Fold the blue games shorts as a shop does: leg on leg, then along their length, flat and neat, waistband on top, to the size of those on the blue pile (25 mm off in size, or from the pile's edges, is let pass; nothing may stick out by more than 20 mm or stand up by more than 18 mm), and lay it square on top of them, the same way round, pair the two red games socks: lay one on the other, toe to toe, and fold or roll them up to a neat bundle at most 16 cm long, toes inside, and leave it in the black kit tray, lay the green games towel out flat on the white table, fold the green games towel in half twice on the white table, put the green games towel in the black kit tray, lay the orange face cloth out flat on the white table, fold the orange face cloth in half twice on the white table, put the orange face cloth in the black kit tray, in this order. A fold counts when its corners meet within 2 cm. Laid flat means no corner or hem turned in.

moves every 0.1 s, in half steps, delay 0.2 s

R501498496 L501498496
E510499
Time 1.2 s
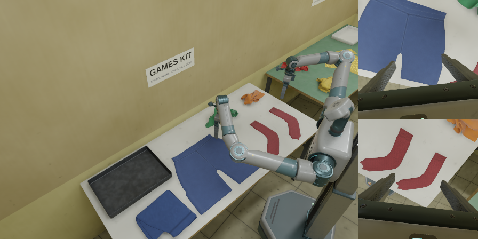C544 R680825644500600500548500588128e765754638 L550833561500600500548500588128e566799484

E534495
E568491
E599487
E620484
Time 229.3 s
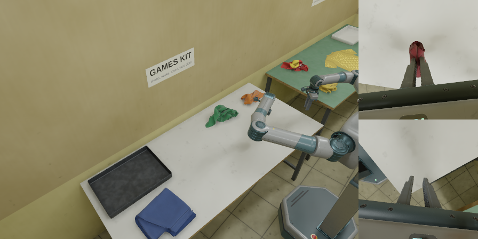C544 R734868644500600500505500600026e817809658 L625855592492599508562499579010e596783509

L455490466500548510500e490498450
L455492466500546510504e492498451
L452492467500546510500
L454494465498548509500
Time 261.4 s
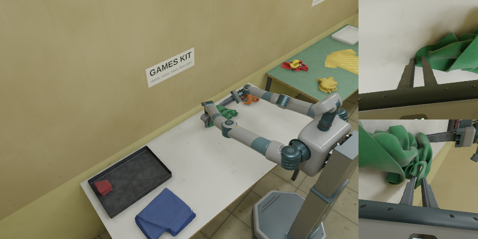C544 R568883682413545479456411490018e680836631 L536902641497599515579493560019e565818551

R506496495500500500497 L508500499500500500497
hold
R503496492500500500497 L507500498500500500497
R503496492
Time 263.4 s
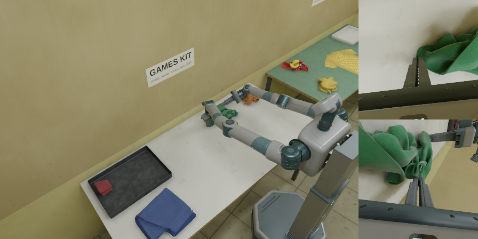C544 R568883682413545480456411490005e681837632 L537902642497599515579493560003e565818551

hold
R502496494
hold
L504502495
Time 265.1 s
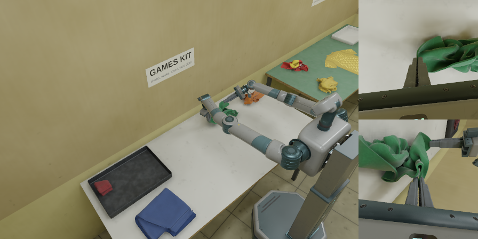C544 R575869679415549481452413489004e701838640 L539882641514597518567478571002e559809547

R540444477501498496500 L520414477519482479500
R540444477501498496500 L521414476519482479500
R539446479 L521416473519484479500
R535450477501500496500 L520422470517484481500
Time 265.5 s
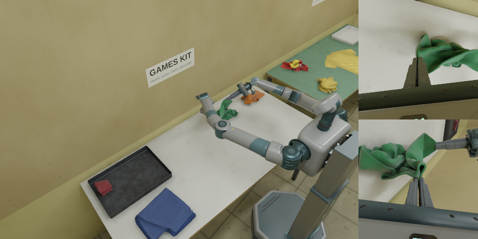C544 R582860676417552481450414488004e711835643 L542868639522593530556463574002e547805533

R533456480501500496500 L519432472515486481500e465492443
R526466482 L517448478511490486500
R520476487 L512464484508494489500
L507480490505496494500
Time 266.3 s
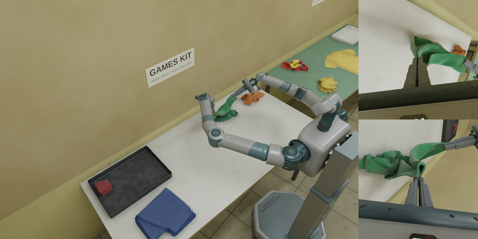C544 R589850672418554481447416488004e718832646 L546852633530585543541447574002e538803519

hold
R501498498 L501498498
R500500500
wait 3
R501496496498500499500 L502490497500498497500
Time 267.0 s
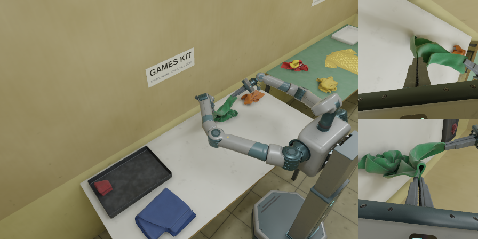C544 R589850672418554481447416488004e718832646 L546852633530585543541447574002e538803519

R500496493496502499500 L505482496498494496500
R497498488492504501500 L508464496496486492500
R496498482488506503500e497504498 L511448496494480488500
R494498478485508503500 L512430497492474484500
R493498477482508504500 L515420497490470480500
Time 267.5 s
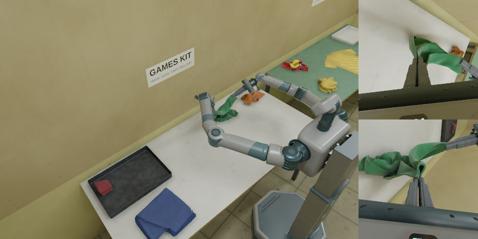C544 R588850671418553480447416491004e718832645 L546849633530585543536447577002e538802519

R492500474479510504500 L520414497489466479500
R492498474478510506500 L521410499489466479500
R492498474478510506500 L524408501489466479500
R492498474478510506500 L524406501489466479500e512448517
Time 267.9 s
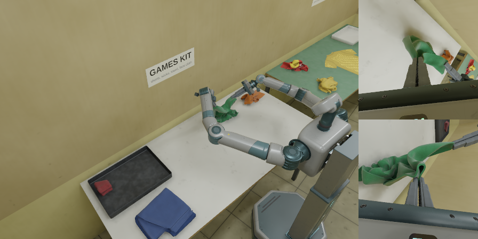C544 R587850667415549479449414505004e720834645 L549834633532584544513450586002e539794519

R492498474478510506500 L526404502487466478500
R492496474478510506500 L528404503487466478500
R492498474478510506500 L531402506486466479500
R491498476478510506500 L535400507486466479500
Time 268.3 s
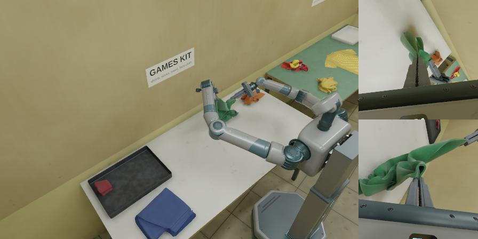C544 R585850663413544478452414517004e720837644 L553820633534583545492455589002e540787520

R491498476479510504500 L537398511486466479500
R492498474479508504500 L540400510487466480500e533438533
R494498475479508504500 L539406512489470482500e536440535
R494498478482508504500 L534414511489472484500
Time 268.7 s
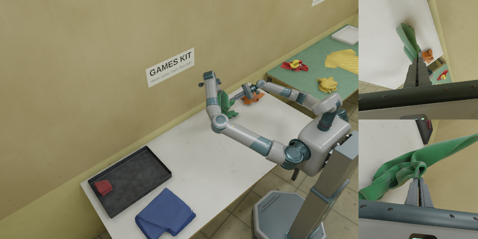C544 R583850659410539478456415530004e722840642 L558804635535583544469465589002e543778524

R495498484488506503500 L528434509492480487500
R497498490490504503500 L521454506494486491500
R499498492 L512476501
R499498494 L506488499500496497500
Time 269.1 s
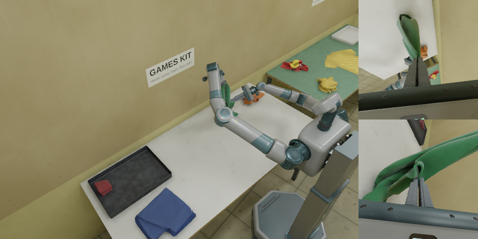C544 R582851656409535479459418540004e722843641 L564791637536582545454474585002e549768528

L502494497
hold
hold
hold
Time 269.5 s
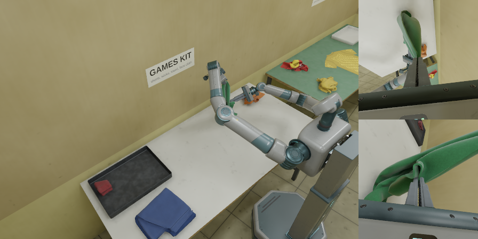C544 R582851656408534478460419542004e722844641 L564789638536582545451475584002e550767529

hold
hold
R501498498500500500536
hold
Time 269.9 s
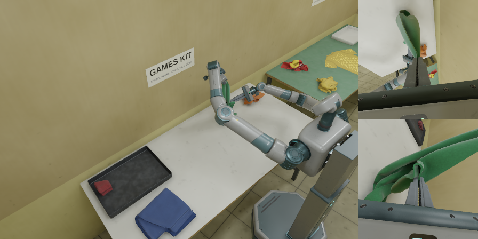C544 R582851656408534478460419542004e722844641 L564789638536582545451475584002e550767529

hold
hold
hold
R502496497
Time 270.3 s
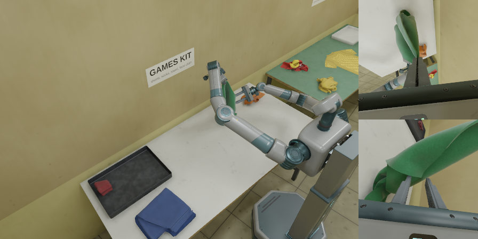C544 R582851656409534478460419542040e722844641 L564789638536582545451475584002e550767529

hold
R504496498
R506496499
R508494499497502500500
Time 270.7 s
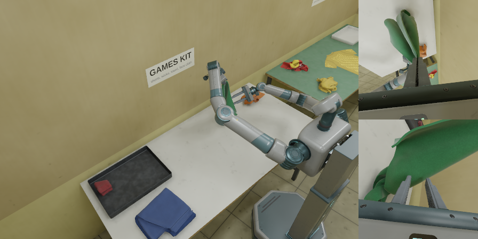C544 R582850656409534478460419542040e723844641 L564789638536582545451475584002e550767529

R511492498493504500500
R517490501488506499500
R522488504484506498500
R526486505483506499500
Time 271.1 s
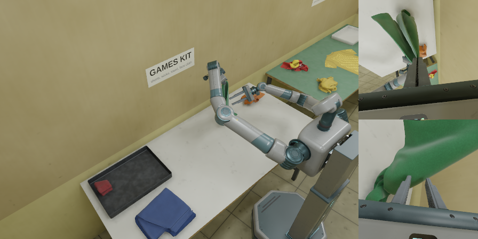C544 R584850656408534479460420545040e724844641 L564789638536582545451475584002e550767529

R530486503481506498500
R532488504481506498500
R534490505480506500500
R529492505473506499500e522498501
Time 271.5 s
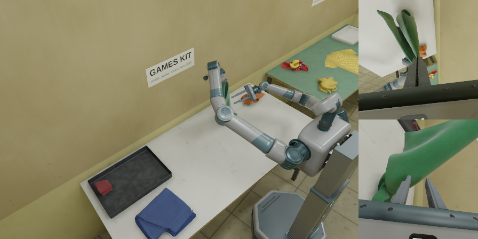C544 R588848657408532479461425554040e728844641 L564789638536582545451475584002e550767529

R529494505465508496500e519498502
R526494505459510494500
R528496503455510493500
R526496505454510495500
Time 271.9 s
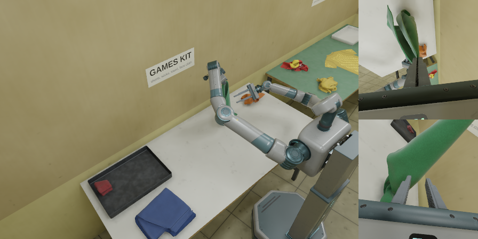C544 R593847659407530478463436567040e733843642 L564789638536582545451475584002e550767529

R526498505454510495500
R526498505455510493500
R525498504455510493500
R526498505455510493500
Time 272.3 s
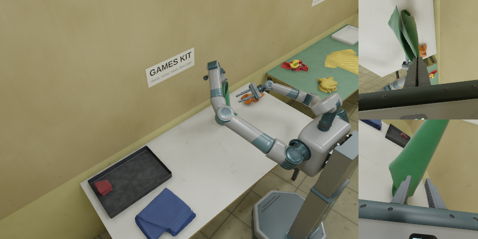C544 R597847660407526476466458584040e736844641 L564789638536582545451475584002e550767529

R526500505456510494500
R525500504458510496500e517502498
R520500503462508497500
R516500502472506497500
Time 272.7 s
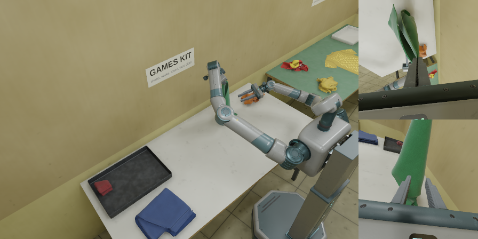C544 R602847661406523475471483594040e740845641 L564789638536582545451475584002e550767529

R512500501481504498500
hold
R501498498496500499500
hold
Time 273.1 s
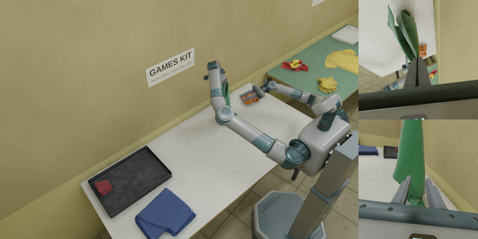C544 R604847662406521475474499597040e743845640 L565789638536582545451475584002e550767529

hold
hold
hold
hold
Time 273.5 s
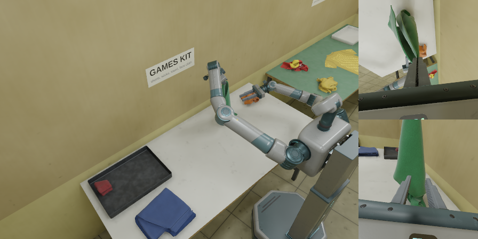C544 R604848662406521474474500596040e743845640 L564789638536582545451475584002e550767529

hold
hold
hold
hold
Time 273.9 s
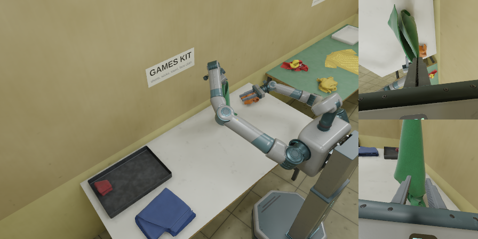C544 R604848662406521474474500596040e743845640 L565789638536582545451475584002e550767529

hold
hold
hold
hold
